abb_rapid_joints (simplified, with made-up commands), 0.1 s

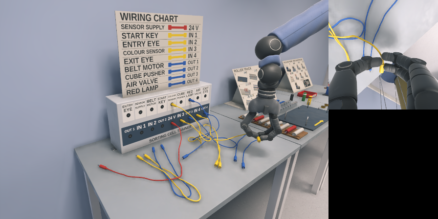R joints 82 78 -120 126 -59 -22 -69, 426 -470 93, -1 1 -100, -93 -36 0, 0, tips 0 -14 158, 15 5 160, -15 12 160. Torso joints 846. Base. Camera 294 329 493, 58 -74 -36, -79 -61 -1
MoveAbsJ [81.9,78.1,-119.6,126.4,-59.1,-22.0,-68.7], v10, fine, tool0;
g_MoveTo 0.0;
Set_thumb [0.0,-13.6,158.4];
Set_index [15.2,4.9,159.9];
Set_middle [-15.2,11.5,160.2];
Set_torso [846.3];
Set_base [0.0,0.0,0.0];

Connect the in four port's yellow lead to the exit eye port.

MoveAbsJ [82.8,78.1,-116.9,123.4,-61.1,-18.6,-55.0], v300, fine, tool0;
Set_thumb [0.0,-11.0,156.8];
Set_index [15.2,2.8,158.5];
Set_middle [-15.2,8.3,158.4];
